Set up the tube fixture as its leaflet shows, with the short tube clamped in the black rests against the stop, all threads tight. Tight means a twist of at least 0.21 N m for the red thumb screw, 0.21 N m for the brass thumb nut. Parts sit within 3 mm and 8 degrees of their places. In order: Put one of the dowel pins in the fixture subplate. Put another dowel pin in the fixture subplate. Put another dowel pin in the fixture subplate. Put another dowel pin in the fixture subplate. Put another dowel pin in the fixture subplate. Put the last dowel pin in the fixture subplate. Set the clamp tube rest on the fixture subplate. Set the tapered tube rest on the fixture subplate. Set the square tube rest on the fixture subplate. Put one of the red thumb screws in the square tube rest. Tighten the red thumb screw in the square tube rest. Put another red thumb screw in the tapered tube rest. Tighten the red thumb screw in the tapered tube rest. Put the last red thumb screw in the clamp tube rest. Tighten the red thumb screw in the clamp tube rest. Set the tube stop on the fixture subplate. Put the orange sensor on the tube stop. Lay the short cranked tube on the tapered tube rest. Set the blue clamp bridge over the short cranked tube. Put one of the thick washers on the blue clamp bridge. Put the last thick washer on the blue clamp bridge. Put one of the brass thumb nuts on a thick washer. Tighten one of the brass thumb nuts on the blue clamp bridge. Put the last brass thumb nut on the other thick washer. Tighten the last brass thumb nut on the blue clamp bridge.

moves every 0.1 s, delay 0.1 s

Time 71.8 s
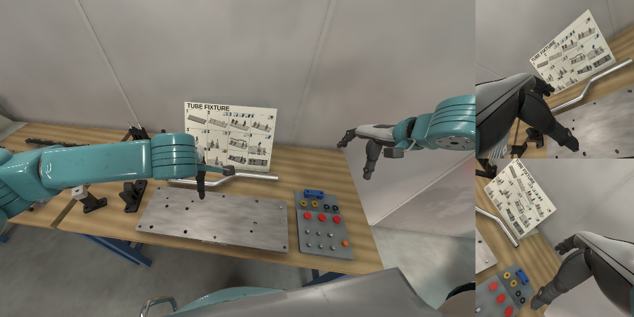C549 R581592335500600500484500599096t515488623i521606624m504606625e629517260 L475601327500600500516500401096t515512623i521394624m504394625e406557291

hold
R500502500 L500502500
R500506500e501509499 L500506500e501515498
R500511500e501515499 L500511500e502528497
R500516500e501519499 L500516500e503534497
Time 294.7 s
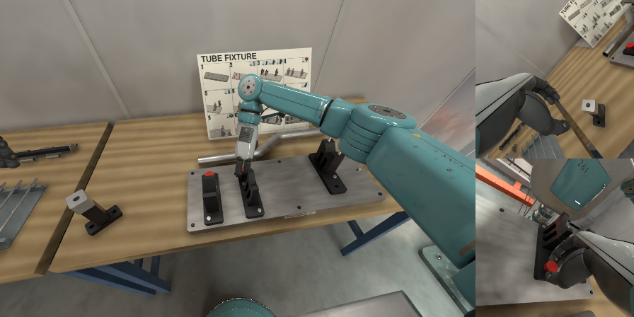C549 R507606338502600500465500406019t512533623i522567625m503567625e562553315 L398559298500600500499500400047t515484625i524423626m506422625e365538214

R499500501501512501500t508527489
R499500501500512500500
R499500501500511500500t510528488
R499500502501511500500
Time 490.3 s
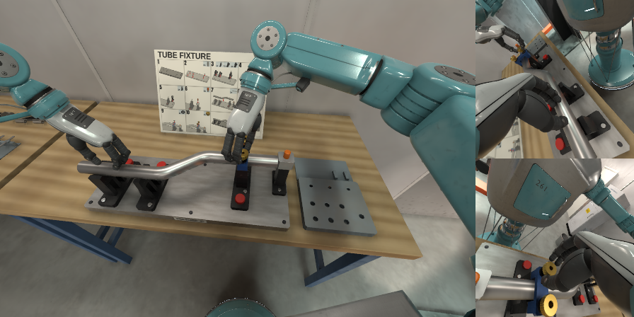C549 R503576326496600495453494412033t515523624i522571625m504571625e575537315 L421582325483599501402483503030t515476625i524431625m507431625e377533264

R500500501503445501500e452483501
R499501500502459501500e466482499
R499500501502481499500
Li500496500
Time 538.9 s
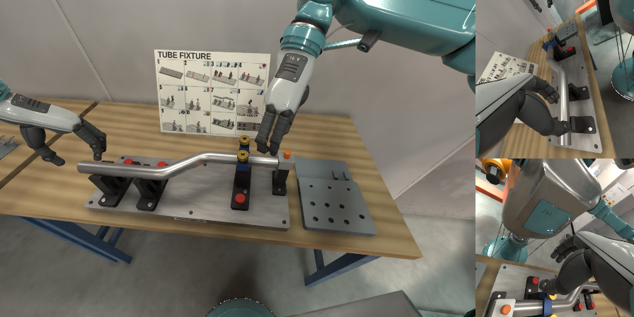C549 R520556315501600501445501417049t515515624i521579625m504580625e592520307 L415570318489599494411488455051t515486624i524421625m506420625e369531248

L489491489501481498500
L490492489501481498500
L490492489501482499500
L489491489501482499500
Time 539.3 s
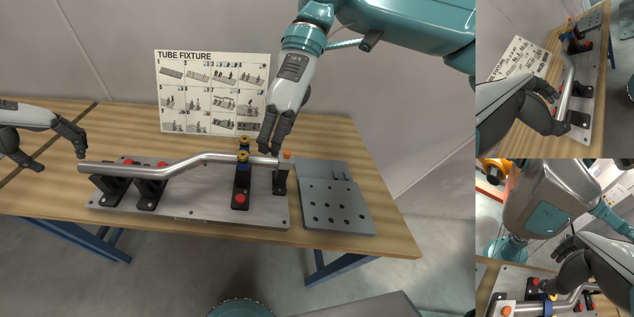C549 R520556315501600500445501417050t515514624i521579625m504580625e592520307 L410566313494600494427491432051t515486624i524421625m506420625e366532238

L489492488502482499500
L489493488502482499500
L490493488502481499500
L490493488501481499500
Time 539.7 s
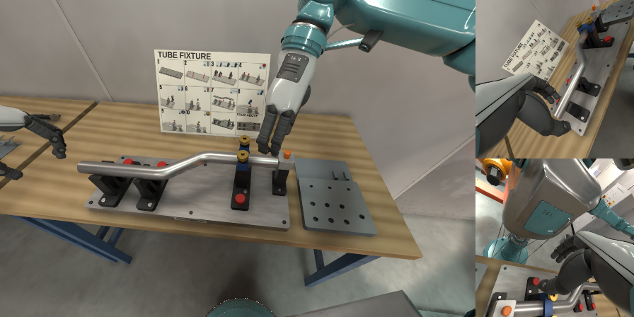C549 R520556315501600500445501417050t515514624i521579625m504580625e592521307 L406562308497600496448494415051t515486624i524421625m506420625e365533228

L489493488501482499500
L489494487502482499500
L489495487502482499500
L489499488502482500500
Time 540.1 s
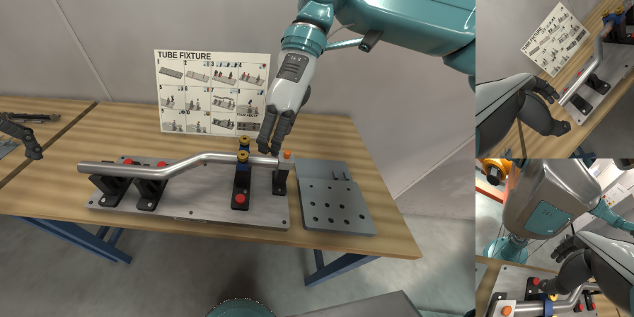C549 R520556315501600500445501417050t515514624i521579625m504580625e592521307 L401559303499600498474498404051t515486624i524421625m506420625e364534220

L490503489502482500500
L494503493501488500500
L498502497500495500500
hold
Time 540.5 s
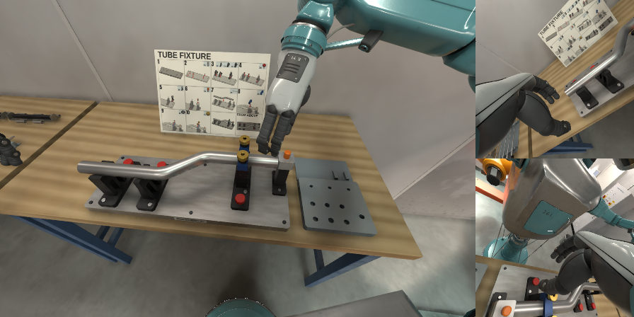C549 R520556315501600500445501417050t515514624i521579625m504580625e592521307 L397560299500600501498501400051t515486624i524421625m506420625e365536213

hold
hold
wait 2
R500500499
hold
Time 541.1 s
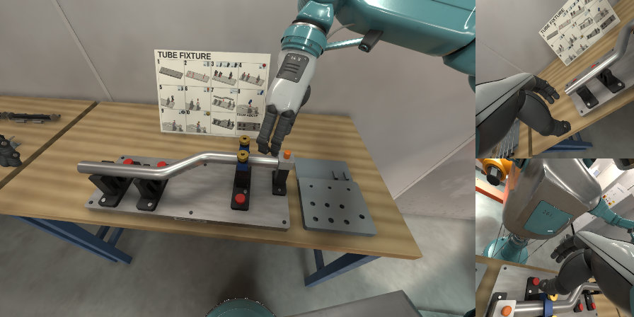C549 R520556315501600500445501417050t515514624i521579625m504580625e592520307 L397560298500600500499500400051t515486624i524421625m506420625e365536213

hold
hold
R490502507t500505500i500496500m500496500 L504497505499508500500t500496500i500504500m500505500
R478507515i500495500m500495500 L508495510498516500500t500490500i500510500m500510500
R469519520t500505500i500495500m500495500 L510499513498519500500t500495500i500502500m500502500
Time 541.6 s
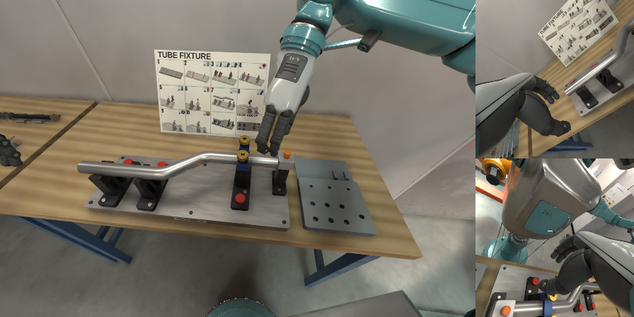C549 R518556316501600500445501417048t515515624i521578625m504579625e590521308 L398559299500600500494500400049t515485625i524421625m506421626e365536215

R467530522i500498500m500499500e468512513 L511503513498519500500t500499500i500501500m500501500
R473532518500500501500t501512498i500493499m500497499e473511510 L511504513498520501500t500497500i500504500m500504500
R481529512t500502500i500499500m500499500 L511505513498520501500t500494499i500504500m500505499
R490518506t500509498i500493499m500496499e493509503 L512506513498519501500t501485497i499508499m500508498e501493519
